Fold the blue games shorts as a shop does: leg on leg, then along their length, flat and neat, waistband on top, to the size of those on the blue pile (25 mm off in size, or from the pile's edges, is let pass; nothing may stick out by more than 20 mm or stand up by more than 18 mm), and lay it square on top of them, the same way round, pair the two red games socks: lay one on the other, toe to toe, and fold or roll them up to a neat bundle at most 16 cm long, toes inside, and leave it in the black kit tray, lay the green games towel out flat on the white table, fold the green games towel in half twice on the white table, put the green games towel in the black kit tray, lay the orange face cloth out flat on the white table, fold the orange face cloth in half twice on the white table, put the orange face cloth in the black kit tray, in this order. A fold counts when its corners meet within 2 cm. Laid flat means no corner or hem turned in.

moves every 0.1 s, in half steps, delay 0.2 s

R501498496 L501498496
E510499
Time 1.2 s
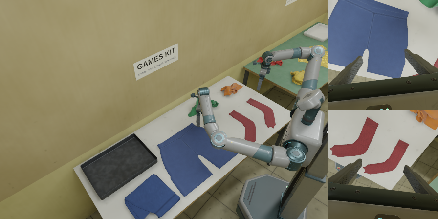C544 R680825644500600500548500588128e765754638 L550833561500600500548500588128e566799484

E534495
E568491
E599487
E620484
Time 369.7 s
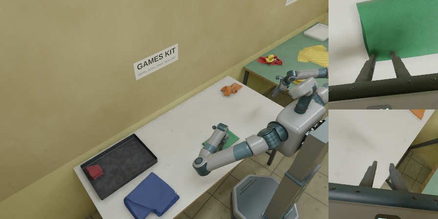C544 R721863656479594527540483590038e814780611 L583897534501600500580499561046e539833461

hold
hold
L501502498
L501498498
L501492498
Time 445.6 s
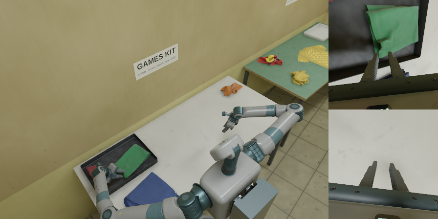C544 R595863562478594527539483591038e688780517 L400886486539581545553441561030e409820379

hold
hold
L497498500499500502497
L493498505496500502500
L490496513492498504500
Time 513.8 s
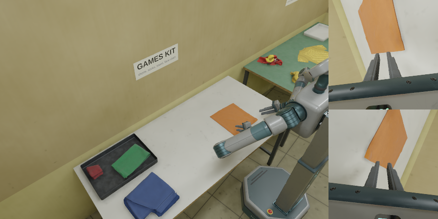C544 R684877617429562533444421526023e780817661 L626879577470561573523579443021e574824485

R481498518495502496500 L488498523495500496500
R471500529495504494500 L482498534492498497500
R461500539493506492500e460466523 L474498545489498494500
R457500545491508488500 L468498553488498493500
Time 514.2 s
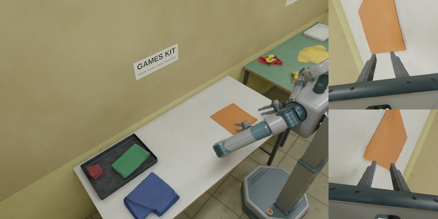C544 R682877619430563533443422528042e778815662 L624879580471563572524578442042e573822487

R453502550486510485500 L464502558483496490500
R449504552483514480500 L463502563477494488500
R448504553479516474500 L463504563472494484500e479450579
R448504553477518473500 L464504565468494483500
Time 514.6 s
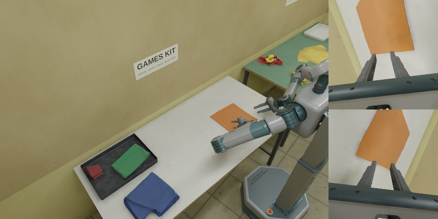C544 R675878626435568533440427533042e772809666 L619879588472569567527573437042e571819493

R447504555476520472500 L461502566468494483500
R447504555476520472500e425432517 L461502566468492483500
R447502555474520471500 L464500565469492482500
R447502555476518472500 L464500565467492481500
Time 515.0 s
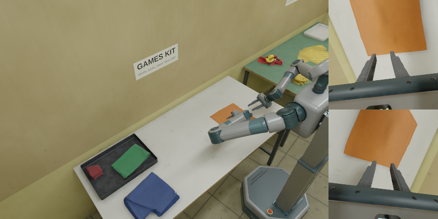C544 R666879635449581529435442548042e761800669 L613881599476582553536558427042e568811507

R446502552476518472500 L464500565469494482500
R448502553477518473500 L465500564469494482500
R448502553479518474500 L465500564472494484500
R447502551480516477500 L465500564474494485500
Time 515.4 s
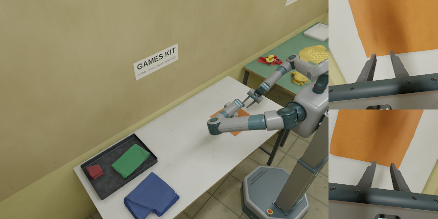C544 R656881646469593520433463564042e745788671 L605881612484593533545537419042e568802523

R447502551480516477500 L466502562474494485500
R449504549480516477500 L465502561474494485500
R449506549481516478500 L466504562475494487500
R450506547481516478500 L466504562475494487500
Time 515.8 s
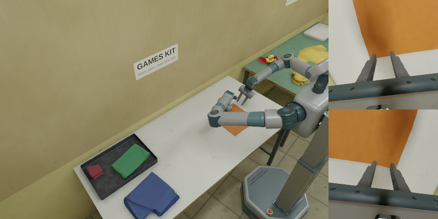C544 R647881655484598510435482574042e733786669 L599882623492598517550518416042e571799537

R455506544484514481500 L468504556478494489500
R460504537486512482500 L473502550480496490500
R470504527490510487500 L481502536485496494500
R480500517493506492500 L489500524491498496500
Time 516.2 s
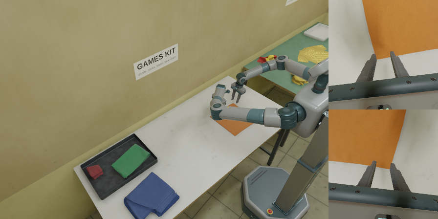C544 R638883664497600500441498581042e719788663 L593883634500600502554501416042e579799551

R490500510498504496500
R498498503
hold
hold
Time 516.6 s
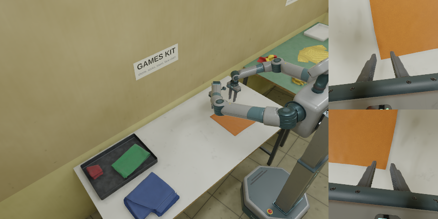C544 R634883667502600495444505583042e714789660 L591884638503600496555495417042e583799557

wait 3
R503498500
hold
hold
R503502500 L501502498
R503508500 L501508498
R501520498 L501520498
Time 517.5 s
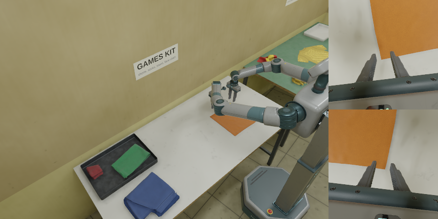C544 R634883667502600496444505583042e714789660 L591884638503600496555495417042e583798557

R501530498e484518488 L501532498
R501540498 L501542498e516516515
R501546498 L501546498e519522514
R501548498 L501546498e521524518
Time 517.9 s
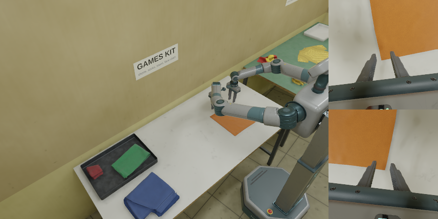C544 R635888667502600496444505583042e713792659 L590888638503600496555495417042e584801557

R503550500 L504548498500500500500
R502548501 L502546497
R500542500 L502542497
R501532498 L501532498
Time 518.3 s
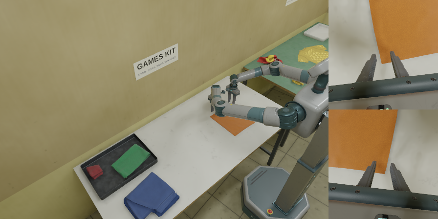C544 R634895668502600496444505583042e711796657 L590895638503600496555495417042e586804558

R501520498 L503522500
R503510500
hold
hold
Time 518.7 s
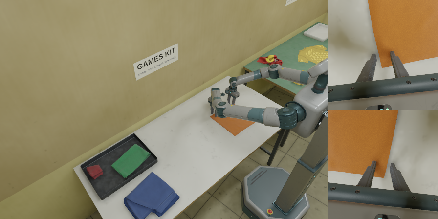C544 R634901668502600496444505583042e710800655 L590902638503600496555495417042e588807559

hold
R502500497500500500497 L502500497500500500497
R504500495 L504500495
R505500494500500500497 L505498494500500500497
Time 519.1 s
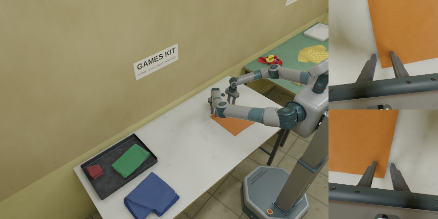C544 R634902668502600496444505583042e710800655 L591902638503600496555495417042e589808559

R505500494 L505498494
R508500493500500500497 L505500494500500500497
L505500494
R508500493500500500497 L505500494500500500497
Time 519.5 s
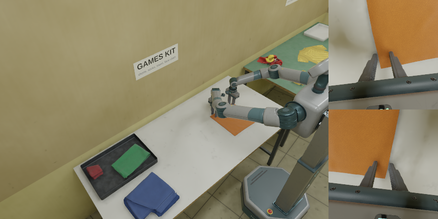C544 R634902667502600496444505583033e710800655 L591902637503600495555494417033e588808559

R505500494 L506498492
R505500494500500500497 L506500492500500500497
R506500492
R506500492500500500497 L505500494502500501497
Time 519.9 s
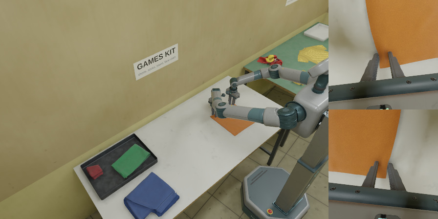C544 R635902667502600495444505583030e711800655 L591902637503600495555494417030e588808558

R506500492 L505500494
R505500494500500500497 L505500494500500500497
R505500494 L505500494
R505500494502500501497 L505500494500500500497
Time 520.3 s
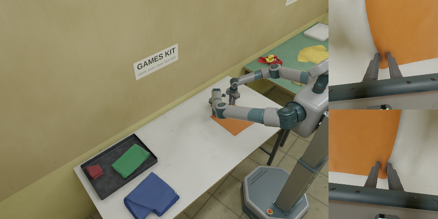C544 R636902665503600495444505583021e712800656 L592902636503600496555495417021e587808557

R508500493 L505500494
R508500493500500500497 L505500494500500500497
R508500493 L503500492
R505500494500500500497 L503500492500500500497
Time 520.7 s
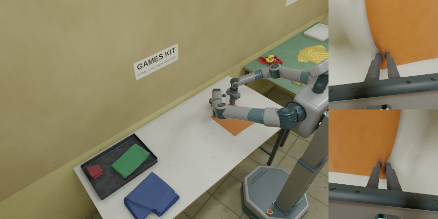C544 R636902665502600496444505583014e713800657 L593902635503600496555495417014e586808556

R505500494 L503500492
R504500495500500500497 L504500495500500500497
hold
R504500498500500500497 L502500497500500500497
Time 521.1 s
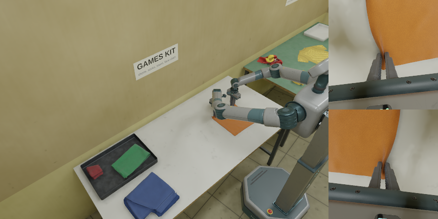C544 R637902664502600496444505583011e713800657 L593902634503600496555494417011e586808556

hold
hold
hold
R505492496 L502492497502500501500
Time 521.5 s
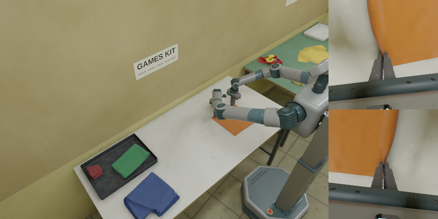C544 R637902664502600496444505583005e713800657 L593902634503600496555494417005e586808556

R506480495502500501506 L504480495503500502506
R509460492505500504500 L506458492505500504500
R510442487506500505500e520458523 L510440487506500505500
R513432482508500506500 L514432481508500506500
R520434477510500507500 L518436476510500507500e467466471
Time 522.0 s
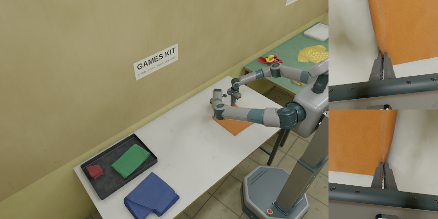C544 R637899663502600497444504583005e715798658 L594900633502600497555496417005e584807554

R520440473510500507500 L521442476510500507500
R522446474511500506500 L522446474510500507500
R523454472511500506500 L523452472510500507500
R524456471510500507500 L523456470511500506500
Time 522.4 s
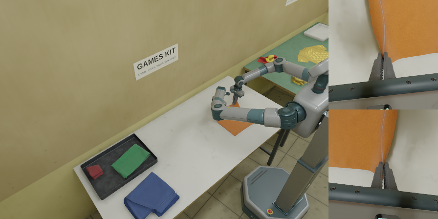C544 R640887659497600503444495583005e722788664 L596888630498600503555504417005e576800546

R525462469510498507500 L523460470511500506500
R524462468511498508500 L524464468511500506500
R524466468511500508500 L527464467511500508500
R525466466511500508500e514476508 L525466466511498508500
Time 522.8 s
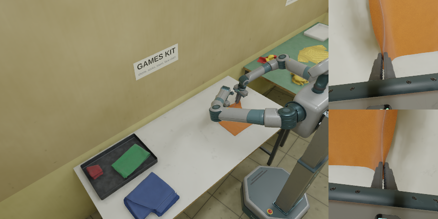C544 R643881656493599509444489582005e726784667 L599881626494599509555511417005e573798541

R526468465510500507500 L528468466511498508500
R529468464511500506500 L527468463510500507500
R529472464511500506500 L529470464510500507500
R529472464511500508500 L529472464510500507500
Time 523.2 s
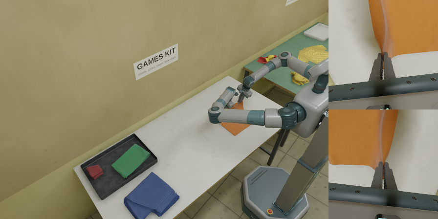C544 R647876650488598515445481581005e729780668 L604876620489598516555519419005e570796536

R526476465511500508500 L526478465511500508500
R528482466511500508500 L528482466512500507500
R524488468511500508500 L527488467512500507500
R524496471511500506500 L524494468510500507500
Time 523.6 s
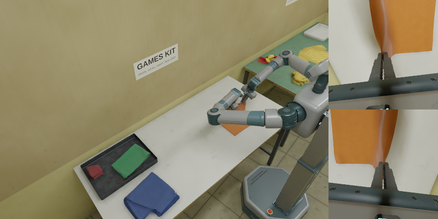C544 R652871644484596522446473580005e732778669 L608871614485596522554526420005e568795531

R524502471511500506500 L523502470510500507500
R523508472512500507500 L522508474511500508500
R520514473511500508500 L521514476511500508500e503518490
R519518474511500508500 L521518476511500508500
